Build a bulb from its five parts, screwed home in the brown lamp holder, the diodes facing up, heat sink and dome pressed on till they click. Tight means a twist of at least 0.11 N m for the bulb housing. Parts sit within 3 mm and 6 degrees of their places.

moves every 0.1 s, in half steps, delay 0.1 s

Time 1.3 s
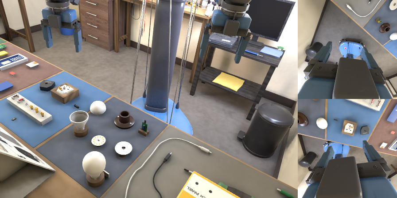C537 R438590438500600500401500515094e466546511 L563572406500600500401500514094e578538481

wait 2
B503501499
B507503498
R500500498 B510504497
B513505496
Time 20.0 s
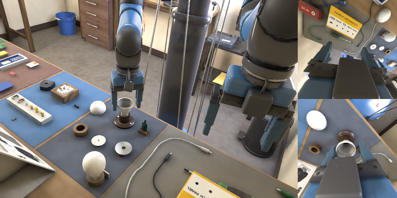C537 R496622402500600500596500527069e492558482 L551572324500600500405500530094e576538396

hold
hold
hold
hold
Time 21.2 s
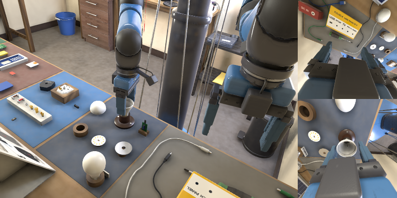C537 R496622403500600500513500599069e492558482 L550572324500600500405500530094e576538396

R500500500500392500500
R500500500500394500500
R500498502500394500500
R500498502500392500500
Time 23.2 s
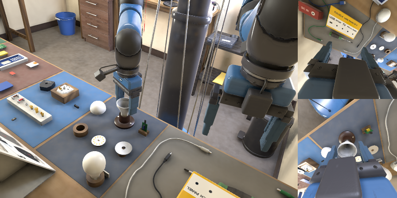C537 R496622403500600500569500427069e492558482 L550572324500600500405500530094e576538396

R500500500500400502483
R500500502500432500500
R500498502500468500500
R502498500500488498500
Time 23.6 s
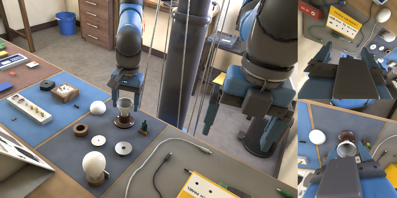C537 R495622403499600500598501480057e492558482 L550572324500600500405500530094e576538396

hold
hold
R507498497498502500494
hold
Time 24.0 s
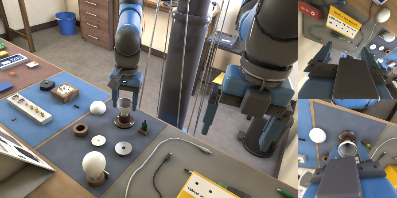C537 R495622403499600500599501483056e492558482 L550572324500600500405500530094e576538396

hold
R507498497498546498500
R507500497498592498500
R507500497498608498500
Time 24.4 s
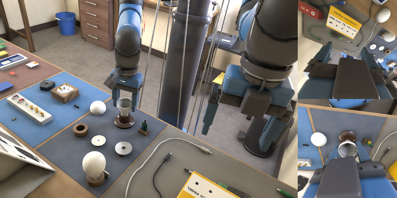C537 R495622403499600500587501452056e492558482 L550572324500600500405500530094e576538396

R506500499498610498500
R506500499498608498500
R506500499498610498500
R504500499498610498500
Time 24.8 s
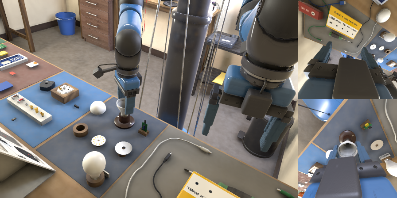C537 R495622403499600500534500406056e492558482 L550572324500600500405500530094e576538396

R504500501498610498500
R504500501498610498500
R504500503498610500500
R504500503498610500500
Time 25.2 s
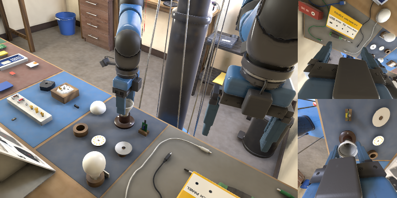C537 R495623402500600500454500411056e492558482 L550572324500600500405500530094e576538396

R506500503498610500500
R505500505498610500500
R505500505498610500500
R505500505500610500500
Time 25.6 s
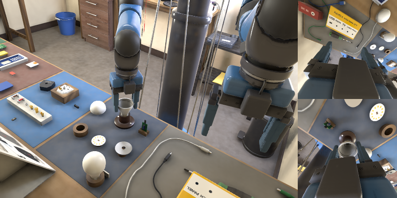C537 R495623402500600500403500474056e492558482 L550572324500600500405500530094e576538396

R507498505500608500500
R507498505500610498500
R509498506500610498500
R509498506500610498500
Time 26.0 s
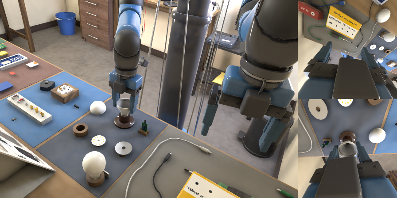C537 R494623402499600499415500553056e492558482 L550572324500600500405500530094e576538396

R509500506500610498500
R512500504500610498500
R512498504500610498500
R512498504498608498500
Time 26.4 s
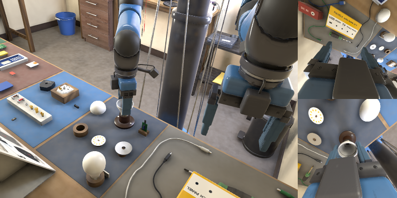C537 R494623402499600500492500600056e492558482 L550572324500600500405500530094e576538396

R512498502498608498500
R512498502498610498500
R512500500498610498500
R512498500498608498500
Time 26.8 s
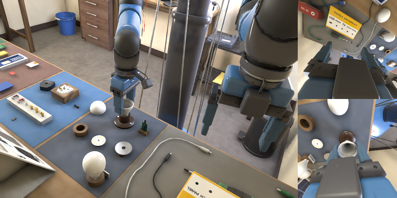C537 R494623403499600500560500580056e492558482 L550572324500600500405500530094e576538396

R510498500498602498514
R510498500498572498513
R511498498498536500500
R506498499500514500500
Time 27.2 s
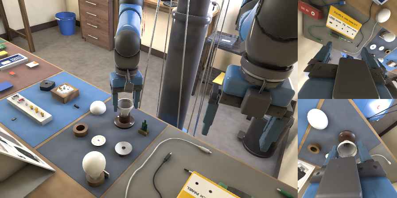C537 R496623403500600500596500529069e492558482 L550572324500600500405500530094e576538396

hold
hold
hold
hold
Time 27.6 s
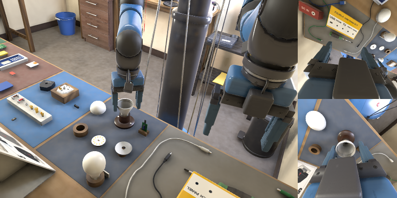C537 R496623403500600500596500527069e492558482 L550572324500600500405500530094e576538396

hold
hold
R502500500500456500500
R500500500500410500500
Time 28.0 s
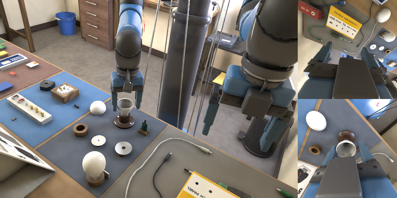C537 R496623403500600500592500540069e492558482 L550572324500600500405500530094e576538396

R500500500498394500500
R500500500498392500500
R500500502500392502500
R500498502500392502500
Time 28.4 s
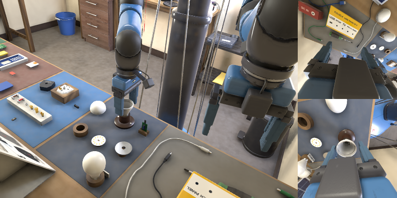C537 R496623403500600499533501594069e492558483 L550572324500600500405500530094e576538396

R500498500500392500500
R500500500502394500500
R500500500500394500500
R500500500500392500500
